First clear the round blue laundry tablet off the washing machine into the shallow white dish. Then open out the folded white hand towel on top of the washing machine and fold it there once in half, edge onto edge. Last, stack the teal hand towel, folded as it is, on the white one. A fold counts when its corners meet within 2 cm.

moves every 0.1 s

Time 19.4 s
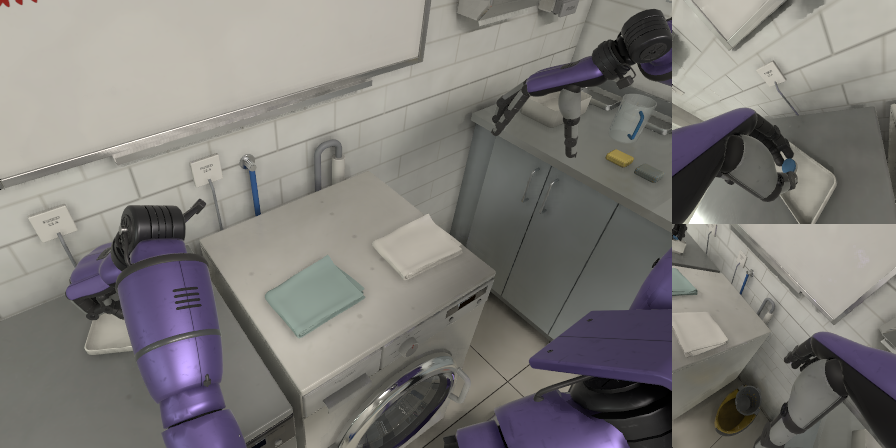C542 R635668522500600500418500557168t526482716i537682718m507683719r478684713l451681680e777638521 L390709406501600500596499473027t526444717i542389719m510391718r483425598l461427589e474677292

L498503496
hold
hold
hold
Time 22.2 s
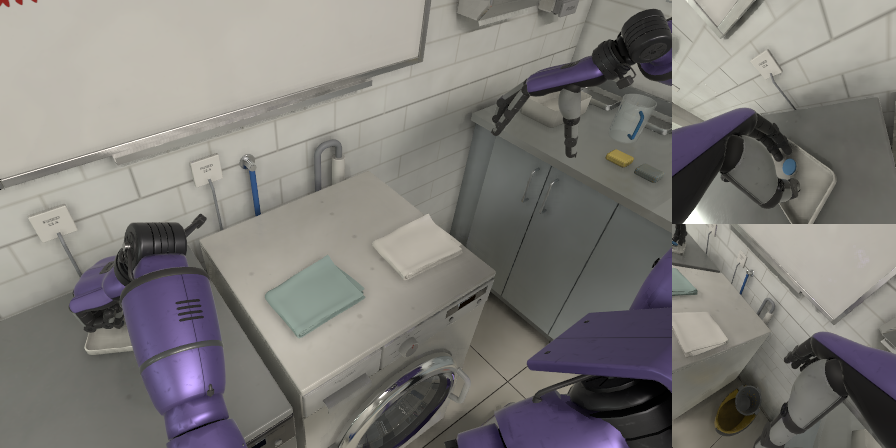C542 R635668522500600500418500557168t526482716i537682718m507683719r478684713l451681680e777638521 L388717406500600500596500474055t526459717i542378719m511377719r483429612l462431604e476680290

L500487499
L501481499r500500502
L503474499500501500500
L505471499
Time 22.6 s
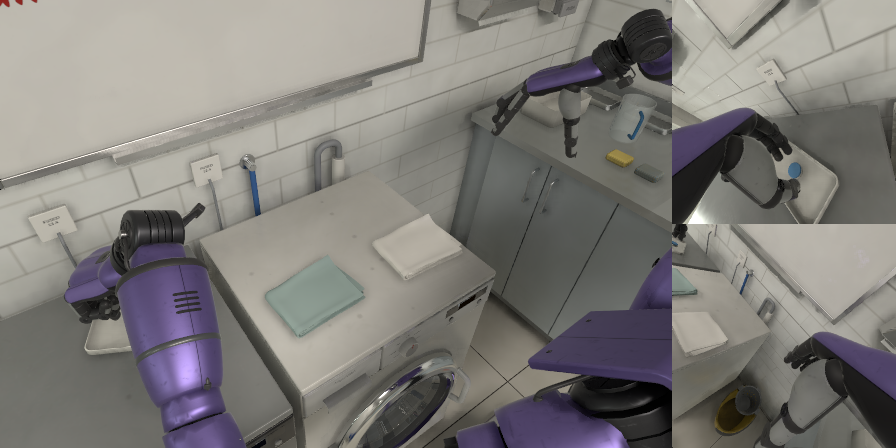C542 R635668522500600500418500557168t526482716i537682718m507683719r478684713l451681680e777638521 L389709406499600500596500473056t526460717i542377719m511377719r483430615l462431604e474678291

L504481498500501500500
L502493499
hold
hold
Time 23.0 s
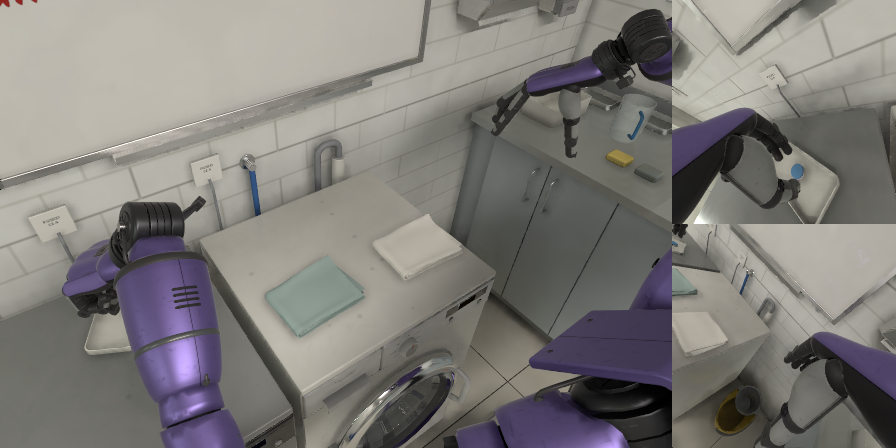C542 R635668522500600500418500557168t526482716i537682718m507683719r478684713l451681680e777638521 L390706406500600500596500472056t526460717i542377719m511377719r483430615l462431604e474677292

hold
hold
hold
Ri501500500m501500500r500486502l500497502
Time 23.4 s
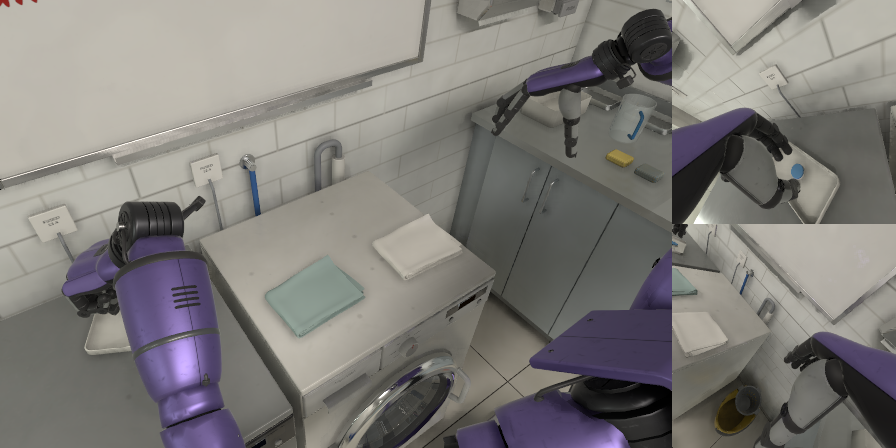C542 R635668522500600500418500557168t526482716i537682718m507683719r478684713l451681680e777638521 L390705406500600500596500472056t526460717i542377719m511377719r483430615l462431604e474677292

Ri503500500m502500500r500435492l503465511
Ri504500500m503500500r503393446l510411496
Rm503500500r504409412l513393449
Rr503457417l507431419
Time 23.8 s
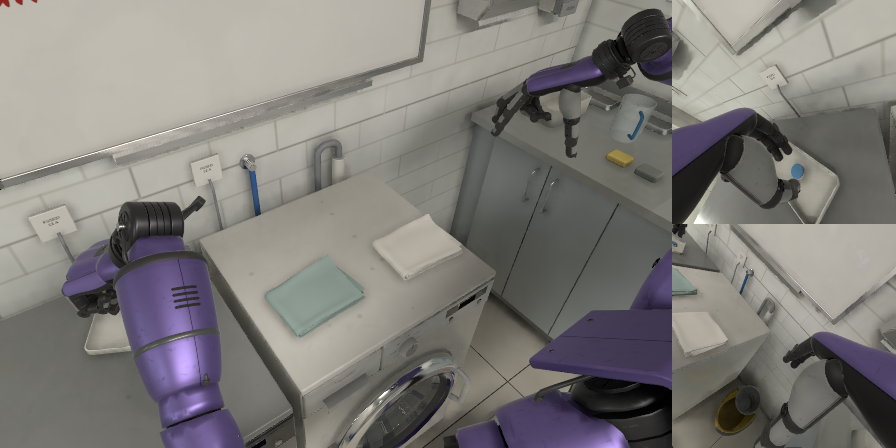C542 R635668522500600500418500557168t526482716i541682718m510683719r481576661l460589674e777638521 L390705406500600500596500472056t526460717i542377719m511377719r483430615l462431604e474677292

Rr501494457
R501499499500500500500r501500488l499503472
Rr501500497l501500491
R498500497t500503501i501496501m500499500r501500497l502500494 L504497499500501500500
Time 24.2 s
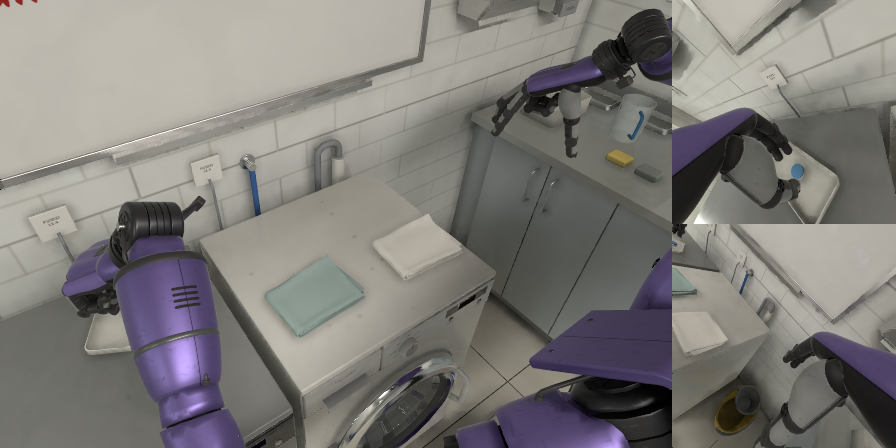C542 R635668522500600500418500557168t526481716i541682718m511683719r483570617l462568607e777638521 L390705406500600500596500472056t526460717i542377719m511377719r483430615l462431604e474677292

R493501493t500511503i500492503m500495501r500500495l502501495 L509494500500504500500
R486502487t500507502i500493501m500493500r500501499l501500498 L516488502500507500500e498497507
R479504481t500505501i500495500m500490500 L523483504500510499500
R473507477t500509499i500492499m500489499 L530478505500513499500
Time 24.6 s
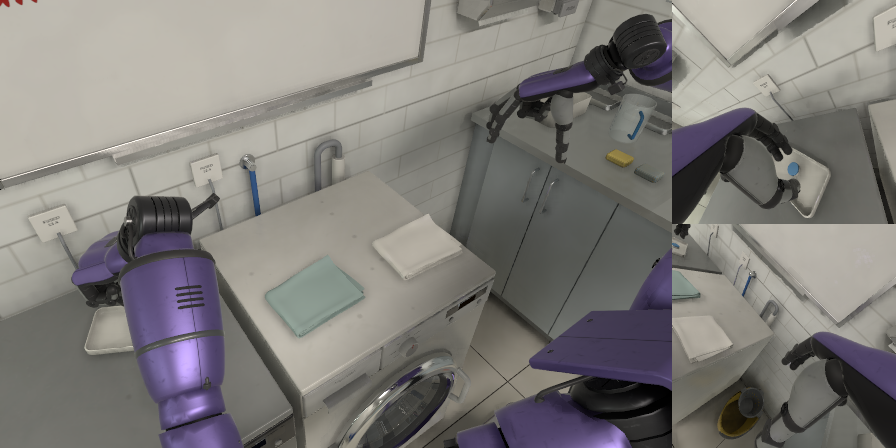C542 R629669517500600500418500558159t526489718i541673720m511676719r483570615l463568604e770639523 L396701408499600500593501463056t526460717i542377719m511377719r483430615l462431604e473675289

R468510474501501500500i500491499m500488500 L536477506500516499500
R466512472t500508499i500490500m500488500e452508510 L538478506500517499500
R466513471t500511500i500489500m500488500 L537481506500517498500
R466513472500500501500t500513500i500488500m500488500 L536484506500517497500
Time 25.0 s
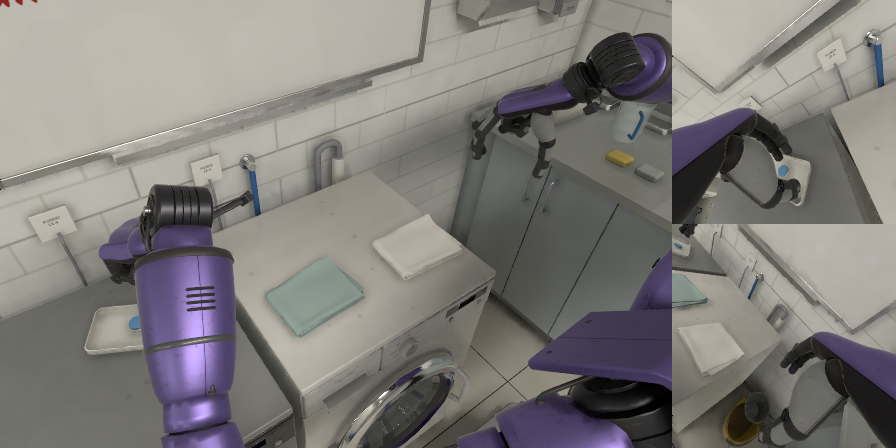C542 R613675505501600500419500559128t527504718i541658720m511658719r483571615l463568604e750641528 L414691411497600500579502439056t526460717i542377719m511377719r483430615l462431604e473673284

R466514472500501501500t500512500i500489500m500488500 L536487506500517497500
R467515473t500510500i501489500m500488500 L537489506500517497500i499499500m500499500
R467516473t500510500i501488500m500488500e458512499 L536491506500517497500
R466517473500501501500t500510500i500489500m500488500 L536491507500517497500t500502500i500498500m500498500
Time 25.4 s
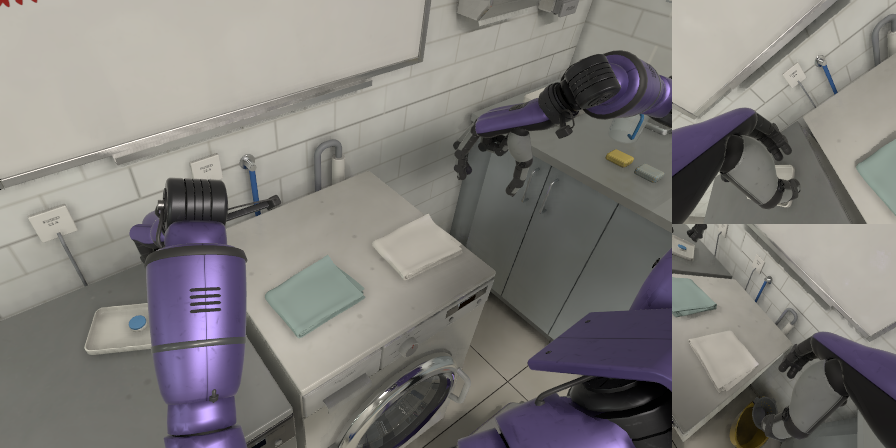C542 R600681495501600500420501560103t527516718i542645720m511645719r483571615l463568604e730644528 L428687414498600499563501422057t526460717i541377719m511376719r483430615l462431604e473672282

R465517472t500510500i500488500m500488500 L536491507500518497500
R464518470500502501500t500510500i500488500m500488500 L535492506501518498500t500503500i500497500m500497500
R464520470501502502500t500510500i500488500m500488500e455514491 L535493506501517498500i500498500
R466522471501502502500t500510500i500487500m500488500 L535494505500517497500t501503500i500497500m500497500
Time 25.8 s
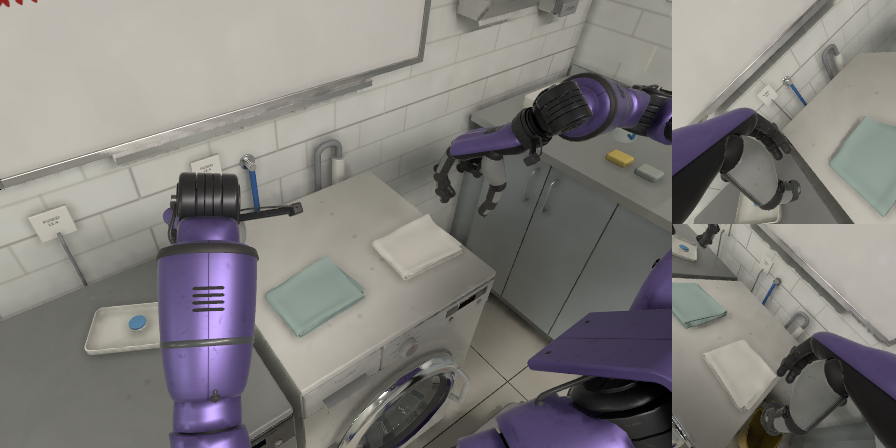C542 R582691481501600500423501563071t527530718i542628720m511627719r483571615l463568604e708648525 L445684418498600500537500407063t526462717i541373719m511373719r483430615l462431604e473672282

R472523476t500510500i500489500m500495500 L534495506500517497500
R479525482500501502500t500510500i500494500m500495500 L532495506500516498500t500503500i500497500m500497500
R487526488t500510500i500497500m500497500 L529497505500514498500
R493524493t500506499i499495499m500494499r500500498l500501499 L523497504501511498500
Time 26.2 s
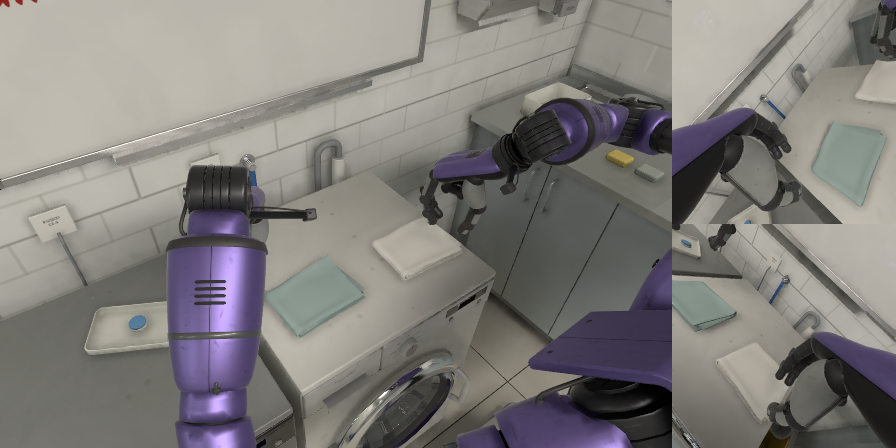C542 R574702474501600500424501565051t527542718i542620720m511620719r483571615l463568604e696654521 L458683421498600499515500401069t526465717i542370719m511370719r483430615l462431604e473673286

R497520498t500501500i500499500m500498500r500500501l501500500e507514499 L516499503501508498500
R500512499t500506499i500497499m500497499r500500499l500500499 L509499501500505498500
R502505499t501516497i499494499m500494498r500501496l501501496
Rt499501500i500502500m500501500r500500501l500500501
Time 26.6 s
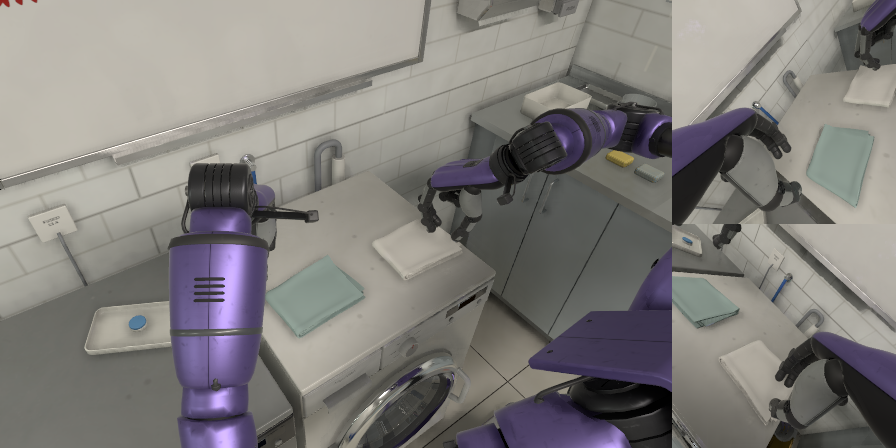C542 R573707473500600500424500564035t527553716i541614718m511615718r483571612l463569601e697658520 L461683422499600499508499400069t526465717i542370719m511370719r483430615l462431604e473674288

Rt499495501r500500502 L501499499
Rl500499503
hold
hold
R501498499
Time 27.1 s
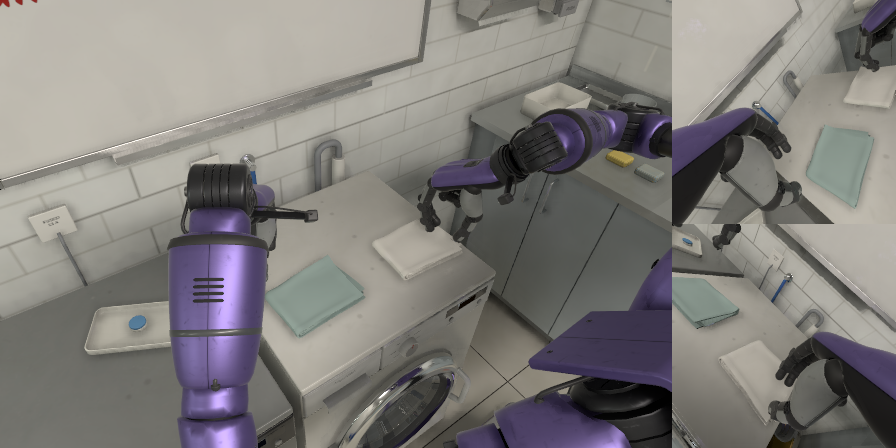C542 R573707474500600500424500564048t526545717i541619719m511619719r483571616l463568604e698658520 L461683422500600499508499400069t526465717i542370719m511370719r483430615l462431604e473674288

hold
hold
hold
R500505498
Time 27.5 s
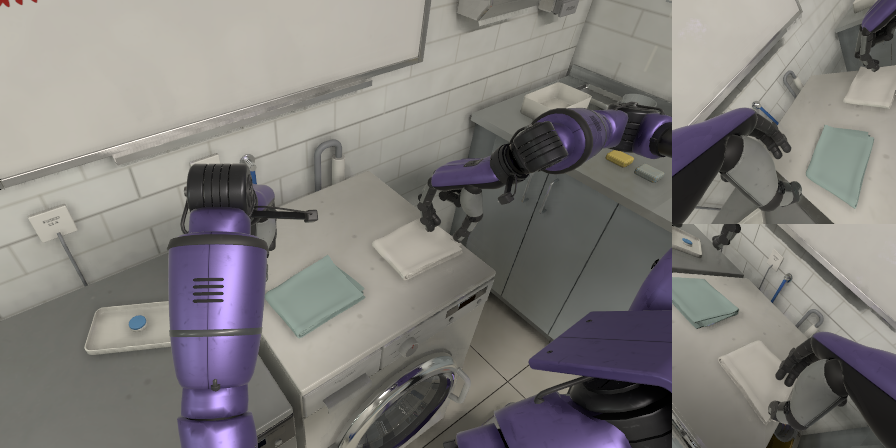C542 R573707474500600500424500564048t526545718i541619719m511619719r483571616l463568604e698658520 L461683422500600499508499400069t526465717i542370719m511370719r483430615l462431604e473674288

R500511498
R501515499
R501514500
R501513499
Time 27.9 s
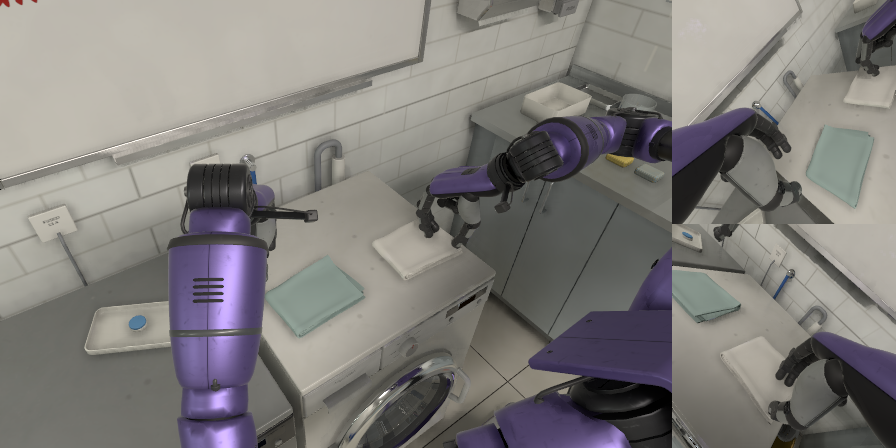C542 R573713474500600500424500564048t526545718i541619719m511619719r483571616l463568604e698661520 L461683422500600499508499400069t526465717i542370719m511370719r483430615l462431604e473674288

R501512498
R501507498
hold
hold
